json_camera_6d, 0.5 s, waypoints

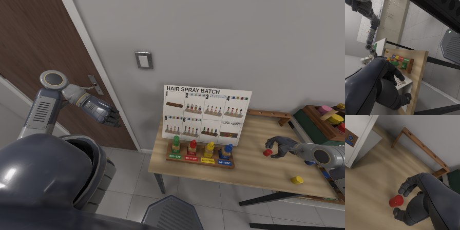R 495 182 576, 0 68 74, 20 -72 66, 34, tips 16 24 124, 23 72 125, 6 73 124, -10 40 65, -21 39 59. L -254 33 516, 34 39 86, -74 -45 50, 19, tips 15 -24 124, 15 -71 126, 7 -44 74, -10 -41 66, -22 -39 60. Base. Camera 592, 0 -67 -74
{"right": {"position": [0.495, 0.182, 0.576], "rotation": [-0.981, -0.143, 0.134, 0.196, -0.722, 0.664], "gripper": 0.034, "thumb": [0.016, 0.024, 0.124], "index": [0.023, 0.072, 0.125], "middle": [0.006, 0.073, 0.124], "ring": [-0.010, 0.040, 0.065], "little": [-0.021, 0.039, 0.059]}, "left": {"position": [-0.254, 0.033, 0.516], "rotation": [-0.580, 0.804, -0.132, -0.741, -0.454, 0.496], "gripper": 0.019, "thumb": [0.015, -0.024, 0.124], "index": [0.015, -0.071, 0.126], "middle": [0.007, -0.044, 0.074], "ring": [-0.010, -0.041, 0.066], "little": [-0.022, -0.039, 0.060]}, "base": [0.000, 0.000, 0.000]}

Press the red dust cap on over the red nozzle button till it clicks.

{"right": {"position": [0.495, 0.189, 0.587], "rotation": [-0.981, -0.144, 0.132, 0.195, -0.727, 0.658], "gripper": 0.037, "thumb": [0.015, 0.021, 0.125], "index": [0.024, 0.073, 0.125], "middle": [0.006, 0.073, 0.125], "ring": [-0.010, 0.040, 0.066], "little": [-0.021, 0.039, 0.060]}, "left": {"position": [-0.254, 0.033, 0.516], "rotation": [-0.580, 0.804, -0.132, -0.741, -0.454, 0.495], "gripper": 0.019, "thumb": [0.015, -0.024, 0.124], "index": [0.015, -0.071, 0.126], "middle": [0.007, -0.044, 0.075], "ring": [-0.010, -0.041, 0.065], "little": [-0.021, -0.039, 0.059]}, "base": [0.000, 0.000, 0.000]}
